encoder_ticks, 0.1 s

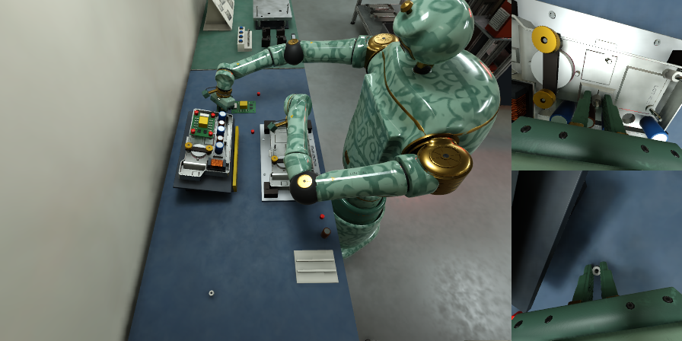R joints 86 28 -90 44 -105 73 -51, 680 -259 17, 22 22 -95, 70 -71 0, 13. L joints 81 5 -85 103 115 -120 -43, 373 -47 68, 0 0 -100, 0 -100 0, 21. Torso joints 308. Base. Camera 504 557 819, 1 -55 -84, -100 0 -1
3026,2362,1028,2554,856,2883,1465,13,2971,2108,1087,3218,3355,679,1556,21,308,0,0,2048

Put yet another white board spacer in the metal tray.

3027,2364,1027,2556,856,2884,1466,0,2974,2109,1086,3221,3357,679,1560,28,308,0,0,2048
